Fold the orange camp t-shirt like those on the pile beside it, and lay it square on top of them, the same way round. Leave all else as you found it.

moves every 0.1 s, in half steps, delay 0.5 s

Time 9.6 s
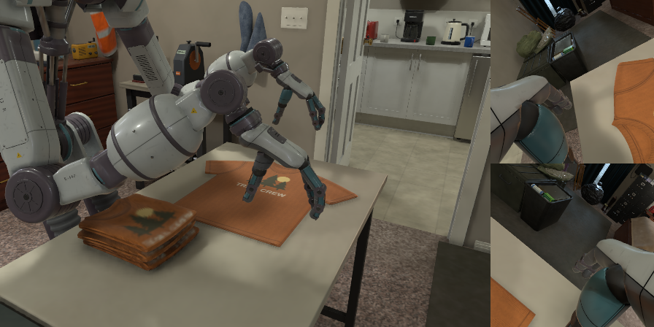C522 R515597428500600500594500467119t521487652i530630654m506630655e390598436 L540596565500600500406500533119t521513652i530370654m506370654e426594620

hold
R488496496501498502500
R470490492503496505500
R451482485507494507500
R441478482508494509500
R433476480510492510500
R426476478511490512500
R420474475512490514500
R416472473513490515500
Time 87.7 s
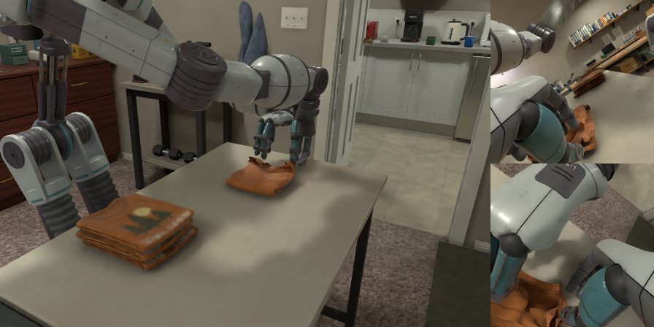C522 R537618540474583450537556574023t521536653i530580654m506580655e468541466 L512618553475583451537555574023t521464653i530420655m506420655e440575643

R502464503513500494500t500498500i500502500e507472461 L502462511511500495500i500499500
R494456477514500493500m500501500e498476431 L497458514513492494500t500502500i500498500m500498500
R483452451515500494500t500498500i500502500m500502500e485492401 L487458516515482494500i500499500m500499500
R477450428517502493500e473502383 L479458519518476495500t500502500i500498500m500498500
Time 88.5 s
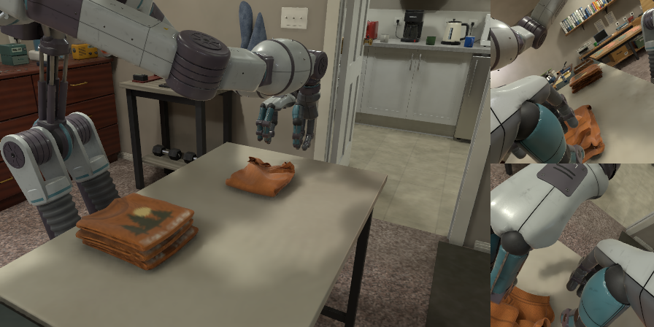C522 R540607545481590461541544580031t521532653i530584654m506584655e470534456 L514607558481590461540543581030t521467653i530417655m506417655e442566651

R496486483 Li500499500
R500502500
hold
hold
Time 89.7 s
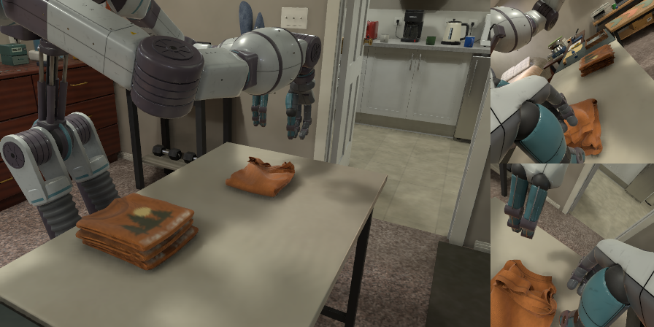C522 R533592525489597478544525587037t522529653i530587654m506587655e460534425 L509595564495597476520525595037t521471653i530413655m506414655e432554667

B493501498
B481504494
B466507488
B452510484
B442512482
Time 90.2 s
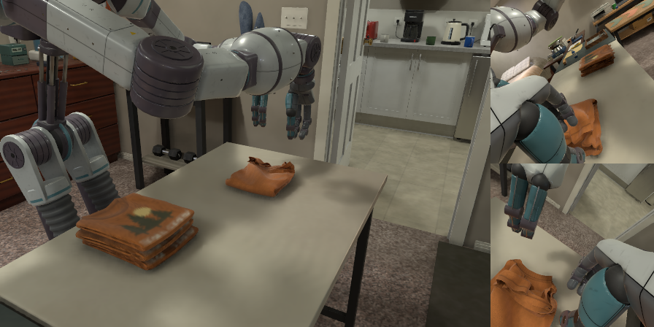C522 R533592525489597478544525586037t522529653i530587654m506587655e460534425 L509595564495597476520525595037t521471653i530413655m506414655e432554666

B436513480
B435514479
B437513479
B443512482
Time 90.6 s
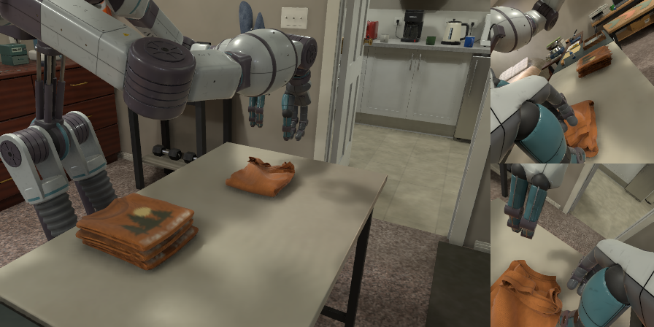C522 R529593525488597478545525586037t522529653i530587654m506587655e453534427 L505595564493597476521525595037t521471653i530413655m506414655e429554669

B453510485
B466507489
B480504493
hold
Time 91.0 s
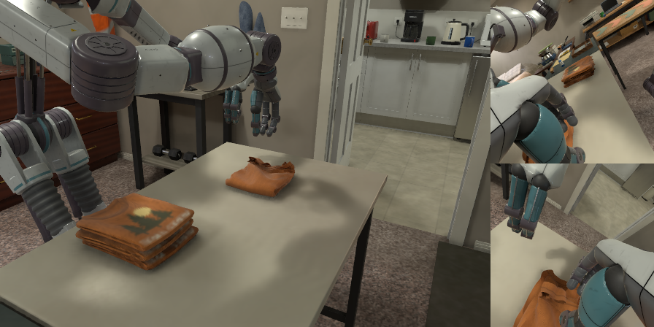C522 R509592530487597479549525584037t522529653i530587654m506587655e426534436 L487594570493597476526525593037t521471653i530413655m506414655e415554679

hold
hold
hold
hold
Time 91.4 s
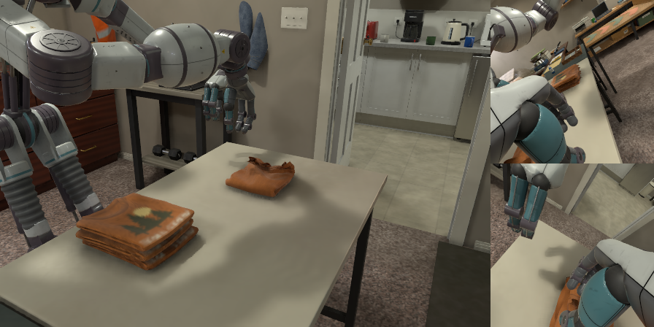C522 R488591536487597479553525581037t522529653i530587654m506587655e405534444 L469594577492597476531525592037t522471653i530413655m506414655e405554687

hold
hold
hold
hold
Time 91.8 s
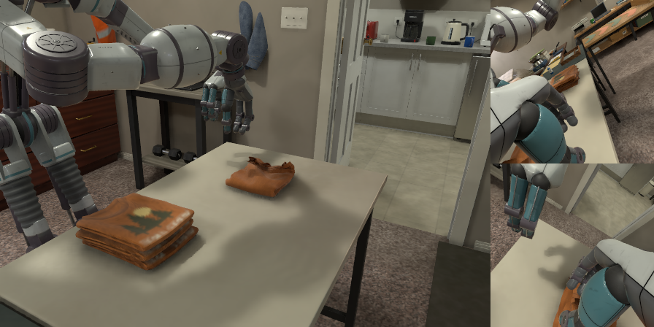C522 R488592535486597479554525581037t522529653i530587654m506587655e403534445 L468595577492597477531525592037t522471653i530413655m506414655e404554688

hold
R504498495500498500500 L500498500500494500500
R511498488502496499500 L499498498500490500500
R515498480503496498500 L501498497503486501500
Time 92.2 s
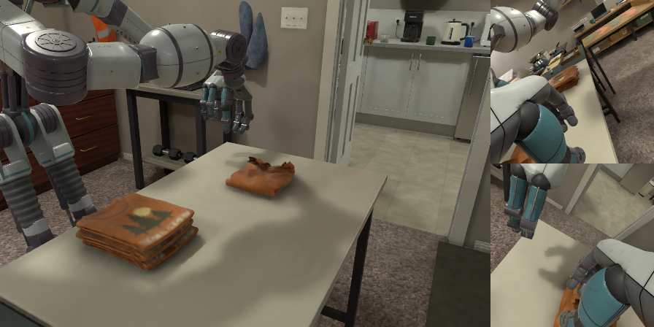C522 R487592536486597479554525581037t522529653i530587654m506587655e403534445 L468594577492597477531525592037t522471653i530413655m506414655e404554688

R517500479503496498500 L502498496503482501500
R519500478502494499500 L502498496503480501500
R519500478503494501500 L498500494502480499500
R520498476504492499500 L500498493502478499500
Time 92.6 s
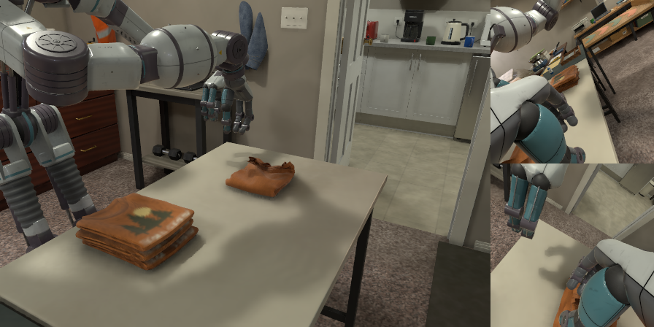C522 R487592536486597479553525581037t522529653i530587654m506587655e403534445 L468595577492597477531525592037t522471653i530413655m506414655e404554688

R521498474503492498500 L502498492500476500500
R521498471503492498500 L502498489501474502500
R521500471503492498500 L501498487503472501500
R521502471506492498500 L503498486503472501500
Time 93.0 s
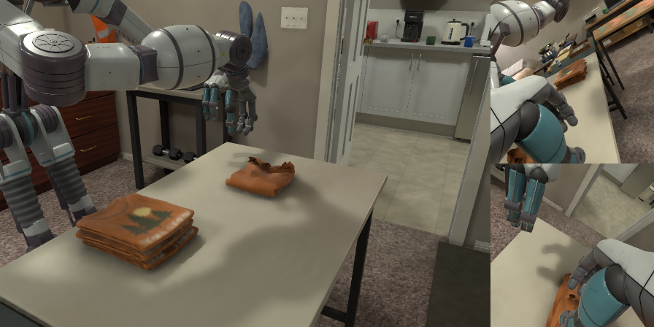C522 R491592532488597481551523583037t522529653i530587654m506587655e403534444 L469594576494597477521523595037t522471653i530413655m506414655e401553690

R523502470506492498500 L501498484502470499500
R522504468506492498500 L500500483503470501500
R520502469503492498500 L501498480503468501500
R520504469503492498500 L502500479503466501500
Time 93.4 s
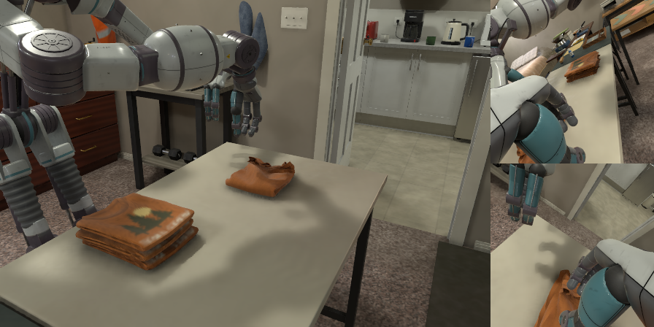C522 R495591526490598482546520586037t522529653i530587654m506587655e402534443 L469594575497598478503522597037t522471653i530413655m506414655e397553692

R521502471505490497500 L503502476502466499500
R520504472506490498500e502496499 L502502474502466499500
R518504470506490498500 L504500471502464499500
R518504470506490498500 L505500468503464501500
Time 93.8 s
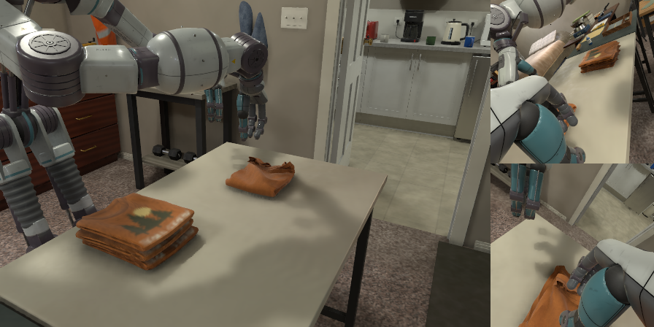C522 R500592521492599486541516590037t522529653i530587654m506587655e402535443 L469594572501598480483520597037t522471653i530413655m506414655e394553693

R515508473506490498500 L503500466503464501500
R515506473506490498500 L505502465503464501500
R515506473505492497500 L507502464503462501500
R513506477505492497500 L506504462504462499500
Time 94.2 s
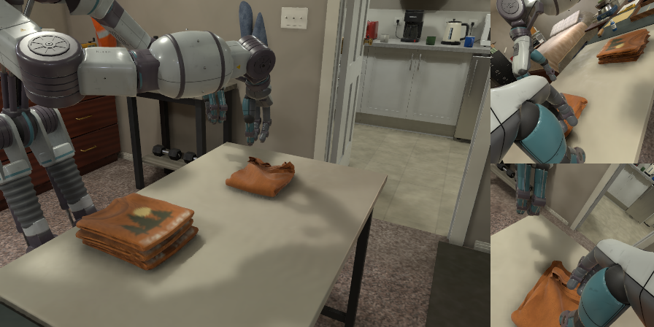C522 R504593515494599489536512593037t522529653i530587654m506587655e402535443 L470594567505598483461518590037t522471653i530413655m506414655e392559690

R511510478506492498500 L506504459504462499500
R511508478506490498500 L505504458503464501500
R510510476506490498500 L508506458503464501500e488566401
R510510479506492498500 L508506458503464501500e489562399
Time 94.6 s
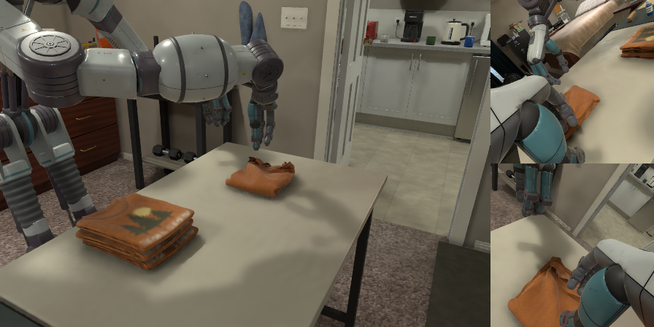C522 R507594509496600493529508595037t522529653i530587654m506587655e403535444 L471594561508599486439516578037t522471653i530413655m506414655e389571680

R508510480506492498500 L507508457503462501500e491554399
R508512483504492499500 L505508455503464501500e495546401
R508512483504492499500 L508508456504464499500e497542400
R507512485504494499500 L508510456504466499500
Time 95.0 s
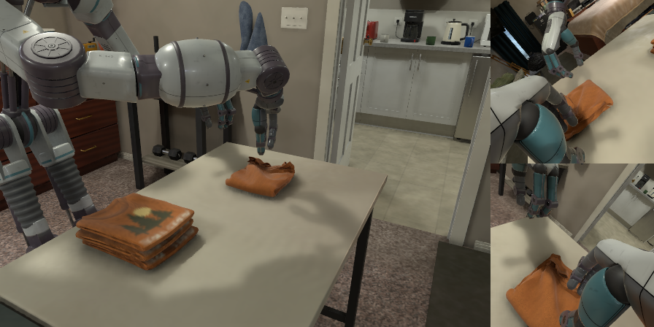C522 R509595505498600497524504597037t522529653i530587654m506587655e403536445 L473595554510599489423514562037t522471653i530413655m506414655e387584664

R504514485504494499500 L508512456503466501500
R503512486503494498500 L510512454503468501500
R502512489503494498500 L511512456503468501500
R502512492504494499500 L511512459503470501500
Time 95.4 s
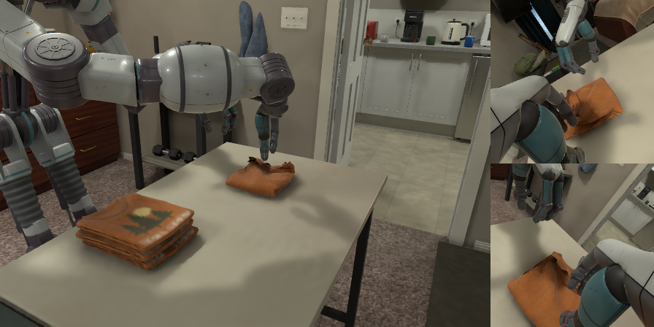C522 R511597501499600502517499598037t522529653i530587654m506587655e404536447 L474596545511599493408513538037t522471653i530413655m506414655e385595645

R502512492504496499500 L511514459503470501500e507510425
R502512492504496499500 L512512460503472501500e524502443
R500514493502496499500 L512514460503474501500e537494458
R501512494502496499500 L513512462500474500500e531494457
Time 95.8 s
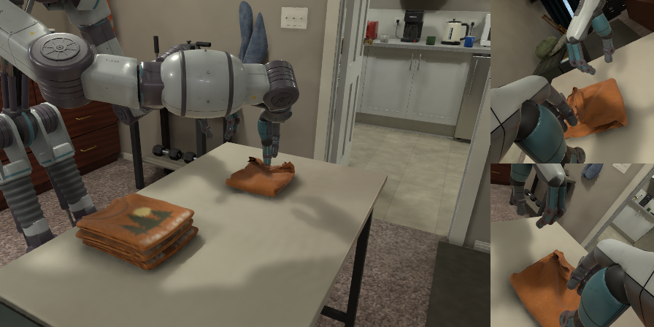C522 R512599498499600504513496599037t522529653i530587654m506587655e405537450 L476598538512599496402513518037t522471653i530413655m506414655e385602625

R501510494502496499500 L514512464500476500500e516498445
R499512496 L512514468500476500500e507500439
R499512498503498501500 L512514468503478501500
R499510498503498501500 L513512469502480499500
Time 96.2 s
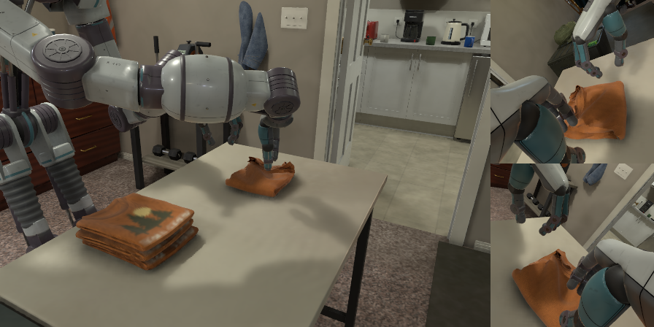C522 R513602496500600508510492599037t522529653i530587654m506587655e406537451 L479600529512599500401512495037t522471653i530413655m506414655e386604610

R499510498 L514512471500482500500
R500510500502498499500 L514514474500482500500
R500510500 L514514474500482500500
R498510501500498500500 L512512475500484500500
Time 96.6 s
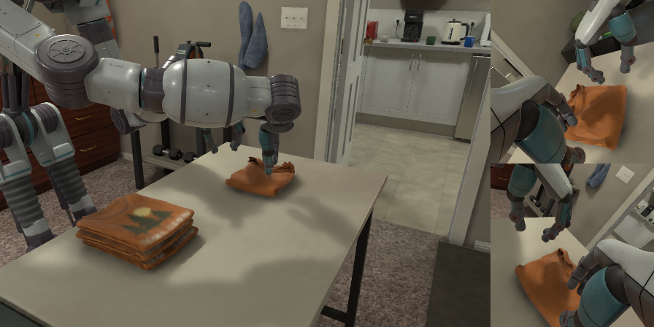C522 R513605495500600509507491599037t522529653i530587654m506587655e406538453 L481603522511599502403512478037t522471653i530413655m506414655e391603600

R497508499500498500500 L510510479500486500500
R498506501 L509510482502488499500
R500506500 L510508483502490499500
R498506501 L509508484500490500500
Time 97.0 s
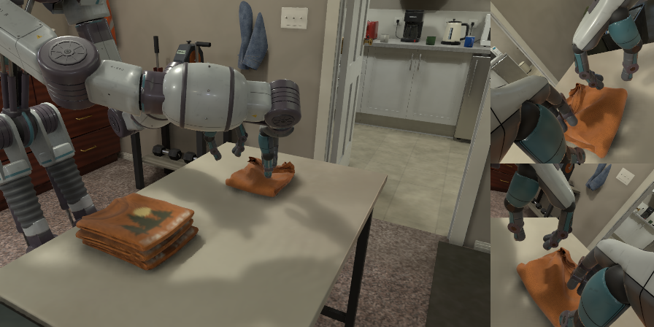C522 R513607495500599511506489599037t522529653i530587654m506587655e407539454 L484605516511599504407511465037t522471653i530413655m506414655e392602590

R500506500 L508508487500492500500
hold
R500502500 L502502496500498500500
L500500500
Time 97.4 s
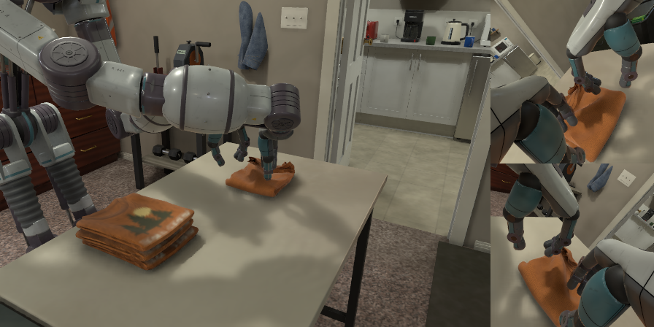C522 R512608495500599512504488599037t522529653i530587654m506587655e407539455 L486608512510599505411512455037t522471653i530413655m506414655e392601582

hold
hold
hold
hold
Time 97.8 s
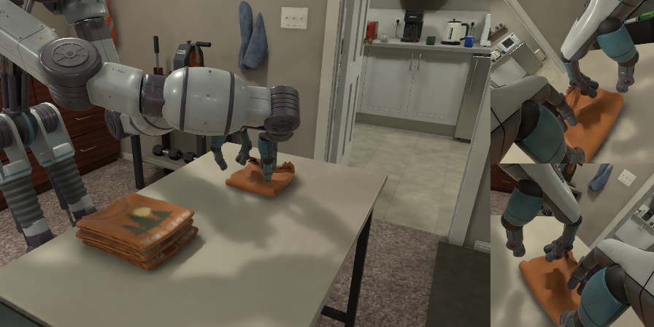C522 R512609495500599512504488599037t522529653i530587654m506587655e407539456 L488609509510599506414512451037t522471653i530413655m506414655e393600578

R501500502 L504500502
hold
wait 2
R500506500 L500506500
R500514500 L498514501
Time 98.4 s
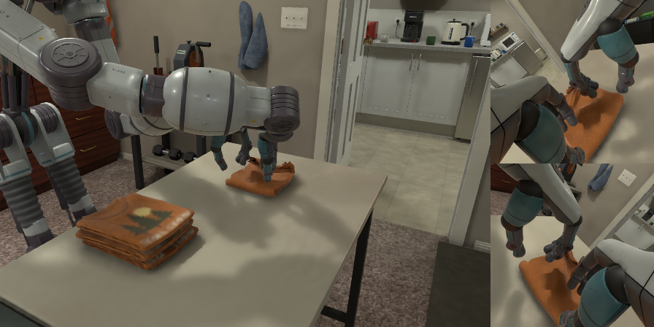C522 R512609495500599512504488599037t522529653i530587654m506587655e407540456 L488609509510599506414512450037t522471653i530413655m506414655e393600577

R500520500 L498520501
R503522501 L500520500
R503522501 L500522500
R501526502 L498526501
R500528500500498500500 L498530501e495504511
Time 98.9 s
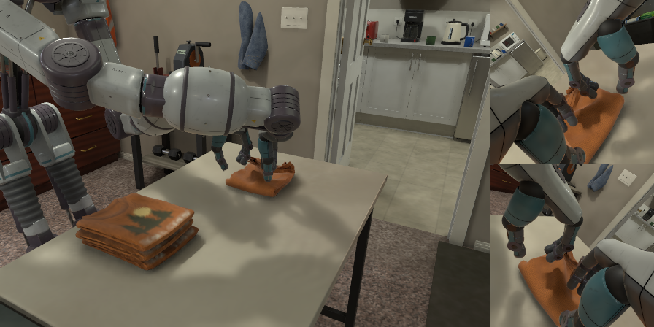C522 R512609496500599512504488599037t522529653i530587654m506587655e407539456 L488609509510599506414512450037t522471653i530413655m506414655e393600578

R500526500 L500528500e497502509
R500526500 L501528502e496502508
R501526502 L498526501e492504506
R500526500 L498526501500498500500e492504506
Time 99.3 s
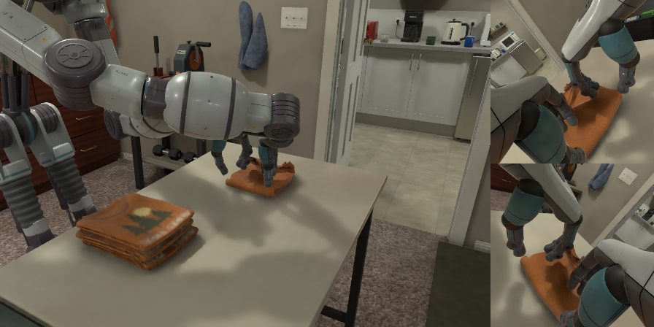C522 R513614495500599512504488599037t522529653i530587654m506587655e408540459 L488613509510599506414512450037t522471653i530413655m506414655e392601578

R503522501 L499522498
R503518501 L500518500
R501516502 L498516501
R499512498 L498512501
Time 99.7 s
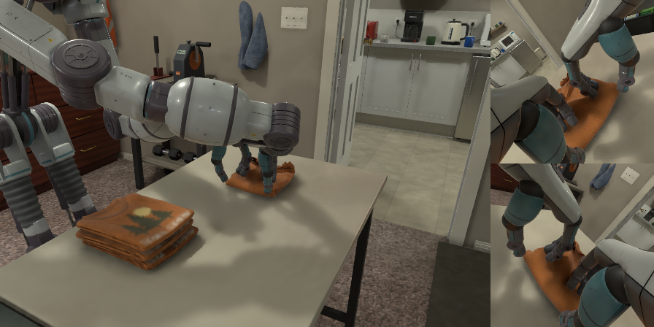C522 R513619496500599512504488599037t522529653i530587654m506587655e409541463 L488619510510599506414512450037t522471653i530413655m506414655e391601580

Ri500499500
Lm500499500
hold
Li500501500
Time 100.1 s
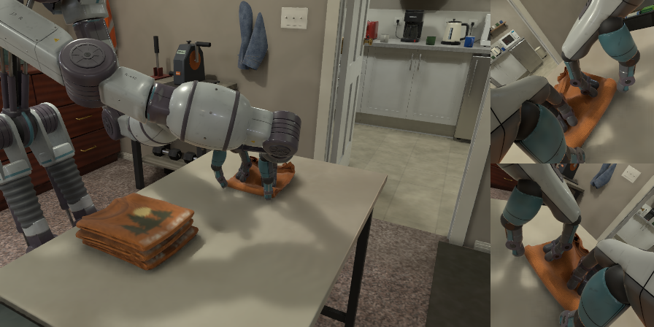C522 R513624496500599512503488599037t522529653i530587654m506587655e411541467 L488624510510599506415512449037t522471653i530413655m506414655e389602580

R502506499
Rt500502500i500498500m500498500 L503504501
Rt500505499m500499500 Lt500494499i500505499m500502499
R500506500t500501500i500500501e502494496 Lt501487498i500509498m500505499
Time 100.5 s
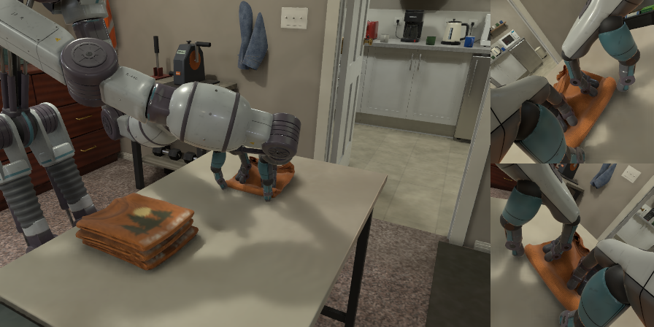C522 R513624496501599512503488599037t522529653i530587654m506587654e411541468 L487625510510599506415512449038t522471653i530413655m506413655e389602581

Rt500502500i500499500e502494496 Lt502479495i500514497m500507498
Rt501510498i500493498m500497499 L502502499m500506498
R500508500t500499501i500499500m500501501 Lt499510502i500495501m500498501
Rt500503499i500495499m500499500 Lt498518504i500490502m500495502
Rt500507499i500493499m500497500 Lt498514504i500493502m500498502
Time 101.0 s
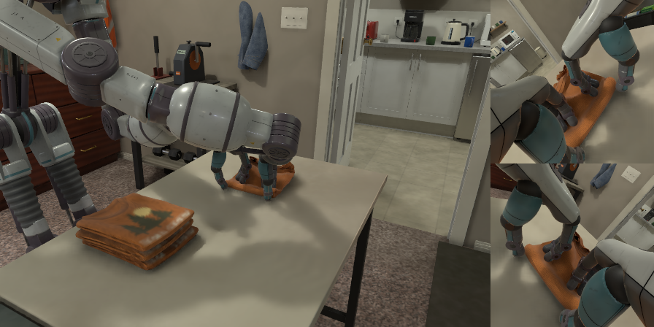C522 R513625496500599513503487599033t522532653i530586654m506586654e412541468 L488625510510599506415512449033t522468653i530415654m506414654e389602581

Rt501518495i500486497m500493499 Lt500500501i500499501m500500501
R500506500t502523492i500483495m500491498 L503502501t501490498i500505499m500503499
R500506500t502522492i500483495m500491498 L504504502t502480495i500511497m500506498
R500506500t501513495i499488496 Lt502477493i500515496m500508497
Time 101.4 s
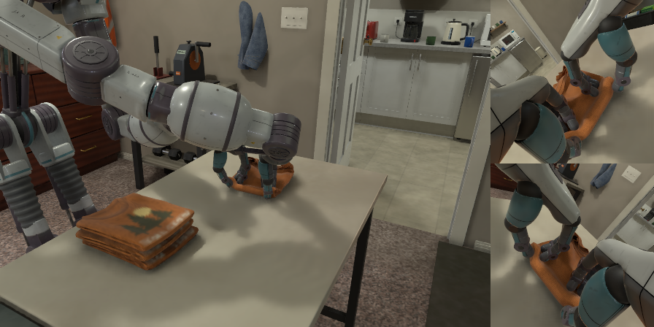C522 R513625496500599512503488599027t522537652i530583654m506585653e412540468 L488625510510599506415512449013t523454650i530423653m506419653e389602581

Rt501509498i499490498m500496500 Lt499506502i500497501m500499501
Lt498512504m500500502
Rt501509498m500496500 L501502502t499507502i500497501m500498501
R502506499t500506499i500491498 Lt501490497i500506499m500503499
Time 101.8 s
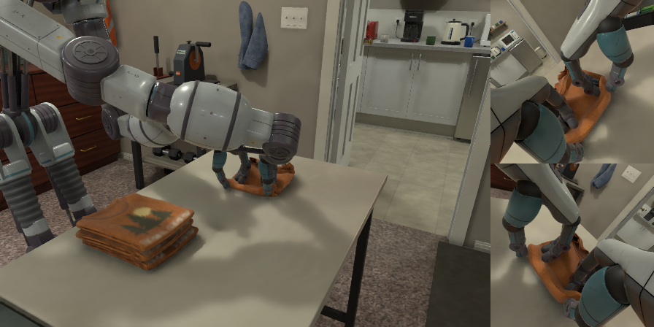C522 R513624496500599512503488599008t523549649i530575653m506579653e412540468 L488625510510599506415512449026t522464653i530419654m506417654e389602581

Rt500502500i500494499m500498500 Lt502480494i499513497m500506498
Rt499500500i500496499 Lt501484495i499510497
Ri500496499 L502502499t501487496i500510497m500505499
R500508500 Lt501486494i500512496m501505498
